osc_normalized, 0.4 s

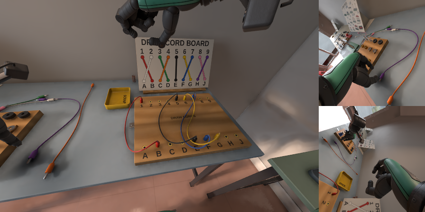R 499 -37 1102, 56 25 -79, 4 94 33, 13, tips 17 27 107, 17 68 108, 7 43 75, -10 40 66, -21 39 60. L 420 317 893, 1 0 -100, -51 -86 -1, 12, tips 16 -28 124, 15 -66 125, 7 -43 74, -10 -40 66, -22 -39 60. Base. Camera 215 -18 1164, 71 -18 -69, -19 -98 6

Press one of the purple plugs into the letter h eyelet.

[0.000, 0.000, 0.000, 0.000, 0.000, 0.000, 0.72, 0.000, 0.000, 0.000, 0.000, 0.000, 0.000, 0.000, 0.000, 0.000, 0.000, 0.000, 0.000, 0.000, 0.000, 0.000, -0.045, -0.002, -0.002, -0.012, -0.008, 0.231, 0.75, 0.000, 0.000, 0.000, 0.000, 0.000, 0.000, 0.000, 0.000, 0.000, 0.000, 0.000, 0.000, 0.000, 0.000, 0.000, 0.000, 0.000, 0.000]
